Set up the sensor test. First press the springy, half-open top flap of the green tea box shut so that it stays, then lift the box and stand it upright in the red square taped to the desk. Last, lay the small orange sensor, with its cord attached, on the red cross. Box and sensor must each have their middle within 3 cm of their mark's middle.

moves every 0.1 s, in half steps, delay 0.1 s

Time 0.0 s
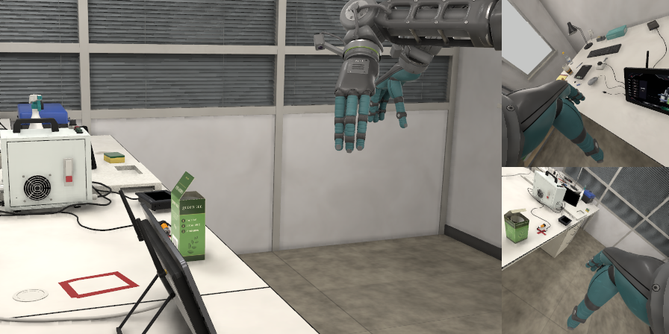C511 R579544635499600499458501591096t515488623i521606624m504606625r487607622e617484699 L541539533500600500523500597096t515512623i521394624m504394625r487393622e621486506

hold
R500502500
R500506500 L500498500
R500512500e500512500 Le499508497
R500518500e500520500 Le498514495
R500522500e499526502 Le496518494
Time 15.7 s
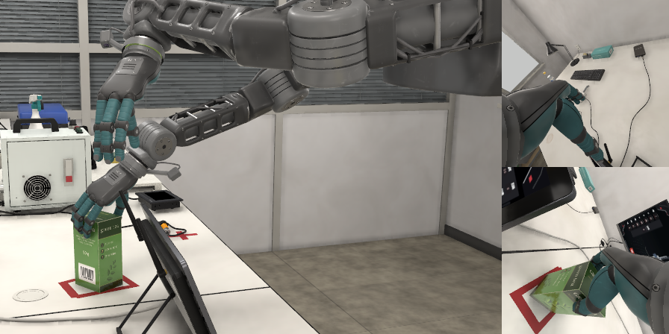C511 R420600598468592524440499420059t515509624i521583625m504583625r487583622e519527655 L450539502500600500524500597096t515512623i521394624m504394625r487393622e524498465

Rt499500500i500499500m500499500r500500501
Rt500498500i500502500m500502500r500502500
Rt500496500i500504500m500504500r500504500
Rt500491500i500511500m500511500r500511499
Rt500479498i500518500m500521500r500521500
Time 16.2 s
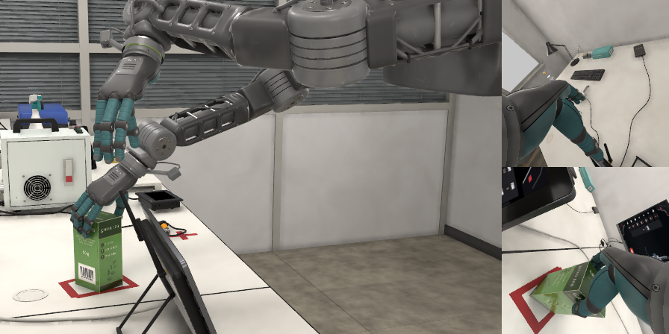C511 R420600598468592524440499420066t515505624i521586626m504587625r487586622e519527655 L450539502500600500524500597096t515512623i521394624m504394625r487393622e524498465

Rt500483498i500515499
Rt501490498i500510498
hold
hold
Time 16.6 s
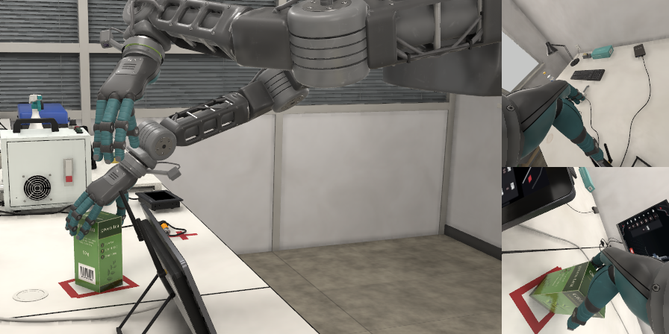C511 R420600598468592524440499420096t515487623i521602625m504606625r487606622e519527655 L450539502500600500524500597096t515512623i521394624m504394625r487393622e524498465

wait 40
R500498500
R500492500
R501470503
R501440507500502500500
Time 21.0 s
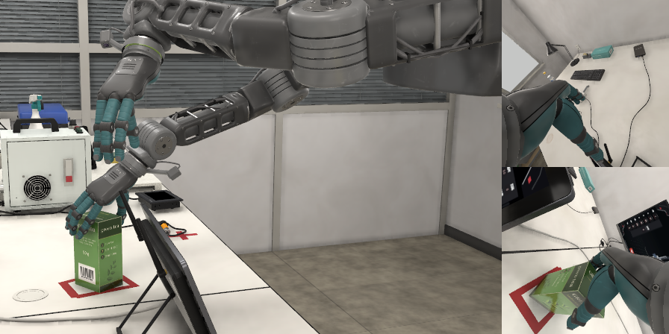C511 R420599598468592524440499420096t516487622i521604625m504606625r487606622e519527655 L450539502500600500524500597096t515512623i521394624m504394625r487393622e524498465

R506428525500504500500
R516440554501510503500
R525462583501516503500
R531482601501518503500
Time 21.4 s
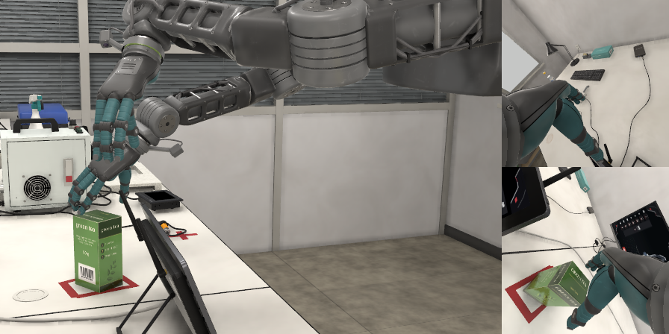C511 R421586604468591525437499422096t516487622i521604625m504606625r487606622e521519663 L450539501500600500524500597096t515512623i521394624m504394625r487393622e524498465

R530496608498520504500
R528508607500520504500
R527520606501520503500
R528526604501518503500
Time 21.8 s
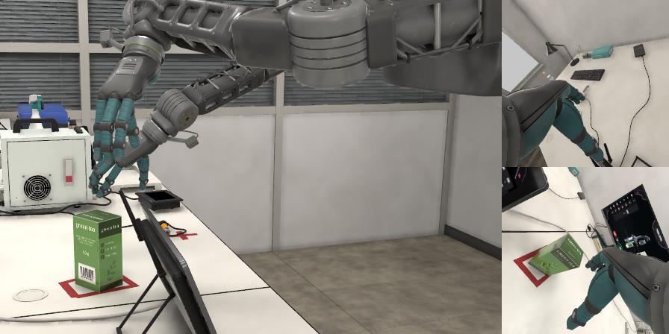C511 R428585627469590530426497432096t516487622i521604625m504606625r487606622e529504674 L450539502500600500524500597096t515512623i521394624m504394625r487393622e524498465

R529534605500518504500e516456517
R531542601500518504500
R532548600499520502500
R531550601501520503500
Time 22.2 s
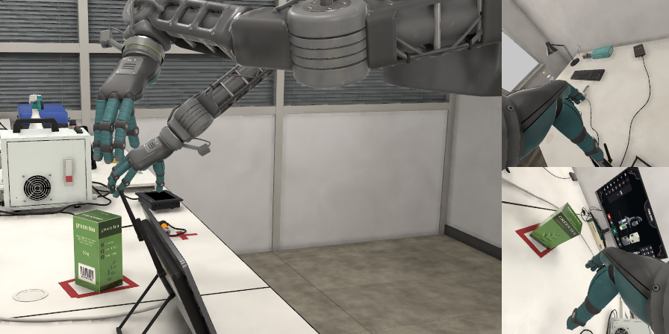C511 R434591649471590533418495442096t516487622i521604625m504606625r487606622e533495678 L450539502500600500524500597096t515512623i521394624m504394625r487393622e524498465

R529548601501518503500
R529548601501518503500
R527546597500518504500
R527546595500520504500
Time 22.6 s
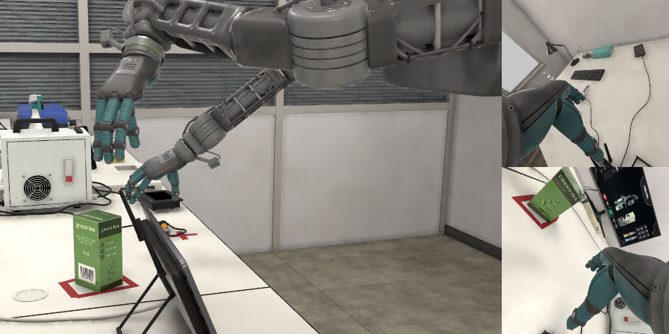C511 R440602670474589537411493454096t516487622i521604625m504606625r487606622e543503678 L450539502500600500524500597096t515512623i521394624m504394625r487393622e524498465

R525544585501518503500
R519536571501514503500
R512524548501508503500
hold
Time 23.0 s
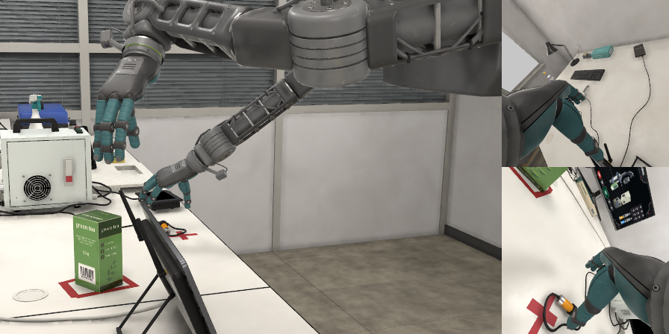C511 R445610689477589540407491466096t516487622i521604625m504606625r487606622e548512676 L450539502500600500524500597096t515512623i521394624m504394625r487393622e524498465

hold
hold
R500500500
hold
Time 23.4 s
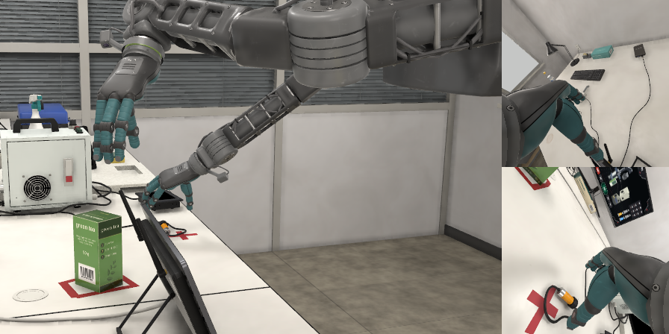C511 R446612691477588541406490467096t516487622i521604625m504606625r487606622e549514675 L450539502500600500524500597096t515512623i521394624m504394625r487393622e524498465

hold
R500500500
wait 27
R497516507t499507502i500497501m500496500r500497500
R495532515500502500500t499519502i500488501m500488500r500489500
R491548522m500488500
R491558524t500513500i500490499m500488500r500490499
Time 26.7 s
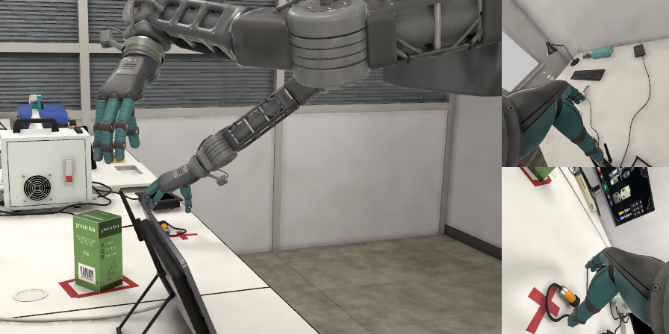C511 R446615693477588541406491467091t515494624i521599626m504602625r487602622e548517674 L450539502500600500524500597096t515512623i521394624m504394625r487393622e524498465

R487554523t500510500i500492499m500488500r500489500
R487544518t500511500i500490500m500488500r500489500
R490530515t500507500i500488500m500488500r500488500
R495520511t500504500i500495500m500495500r500490500
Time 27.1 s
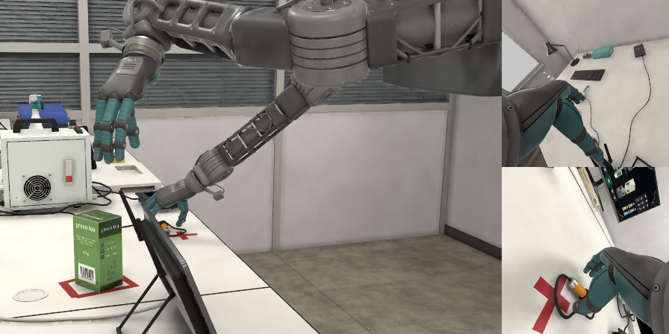C511 R443626698477588541406490467059t515512625i521586625m504585625r487587622e540525667 L450539501500600500524500597096t515512623i521394624m504394625r487393622e524498465

R497510505t500502500i500495500m500495500r500495500
Rt501504500m500499500r500497500
Rt502512498i500493499m500497499
Rt503521496i500489498m500494499
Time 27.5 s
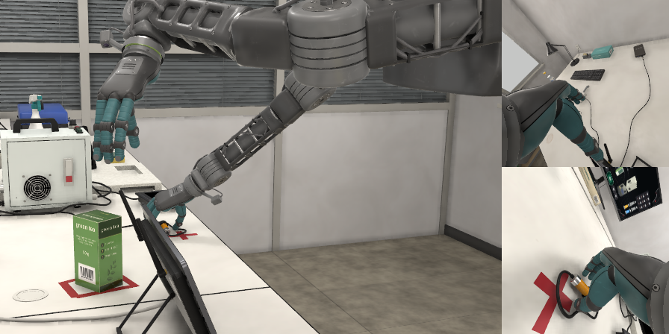C511 R442629699477588541406491468048t514515624i521578626m504579625r488579622e537527665 L450539502500600500524500597096t515512623i521394624m504394625r487393622e524498465

Rt502517497m500494499r500493500
Ri500493499m500494499r500492500
Rt500506499i500495499m500494499r500491500
Rt499494503i500501502m500498501r500496500
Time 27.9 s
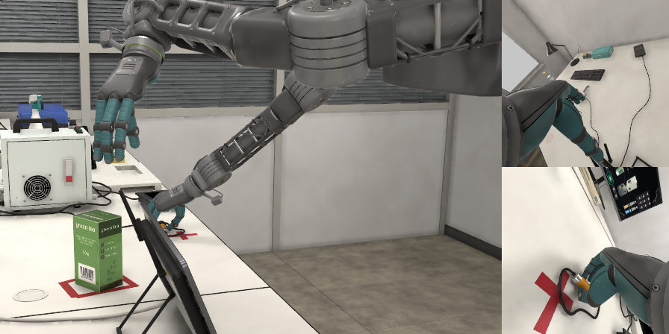C511 R442629699477588541406491468020t516534621i521567624m504572624r488572622e537527665 L450539502500600500524500597096t515512623i521394624m504394625r487393622e524498465

Rt499496503i500499502m500491501r500488500
Rt499494502i500503501m500502501r500498500
Rt501507499i500496499m500498500r500497500
Rt501514496i500492498m500498499r500499500
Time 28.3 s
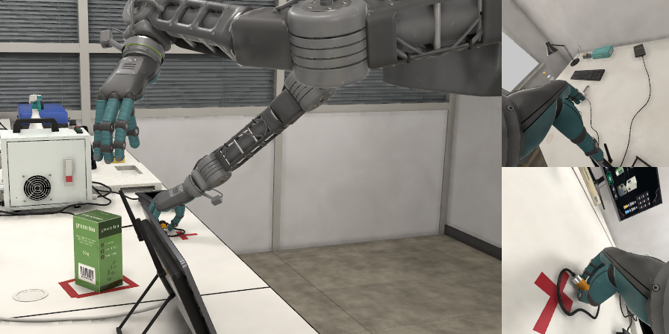C511 R442629699477588541406490468020t515531624i521566625m504566625r487563622e537527665 L450539502500600500524500597096t515512623i521394624m504394625r487393622e524498465

Rt501516496i500491498m500495499
Rt501512496i500492498m500495499
R500498500i499491498r500496499
R500488500t501512496
